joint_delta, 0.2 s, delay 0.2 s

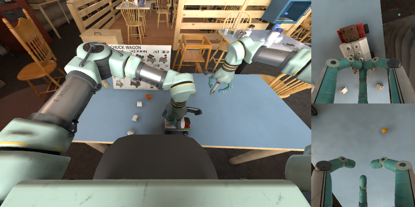R joints 102 51 -107 88 -112 98 -131, 534 -346 849, 0 0 -100, 73 -69 0, 40, tips 0 -28 133, 24 14 133, -25 14 133. L joints 96 -1 -101 107 -115 91 -87, 355 -92 812, -1 -2 -100, -97 -23 1, 5, tips 0 10 129, 9 -6 129, -8 -6 129. Torso joints 254. Base. Head 0 52. Camera 98 -2 1283, 62 0 -78, 0 -100 0

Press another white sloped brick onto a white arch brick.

R501500500499500501499501t500500500i500500500m501500500 L499500495498504501497495t500491497i487508493m511507494 B500500500 E501500
